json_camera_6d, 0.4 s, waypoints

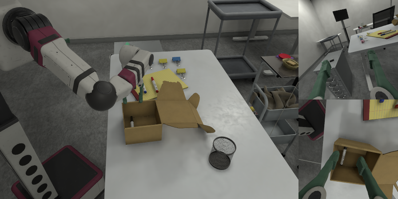R -70 -2 948, 0 76 65, 99 -7 8, 50. L -505 -336 1376, 97 -9 21, 22 66 -72, 100. Camera 1495, 0 -76 -65
{"right": {"position": [-0.070, -0.002, 0.948], "rotation": [-0.106, -0.645, 0.757, 0.994, -0.071, 0.078], "gripper": 0.050}, "left": {"position": [-0.505, -0.336, 1.376], "rotation": [0.079, -0.743, -0.664, 0.216, 0.664, -0.716], "gripper": 0.100}}

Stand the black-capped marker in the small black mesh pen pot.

{"right": {"position": [-0.070, 0.086, 1.023], "rotation": [-0.115, -0.640, 0.760, 0.993, -0.072, 0.089], "gripper": 0.050}, "left": {"position": [-0.504, -0.336, 1.377], "rotation": [0.080, -0.743, -0.664, 0.216, 0.663, -0.716], "gripper": 0.100}}
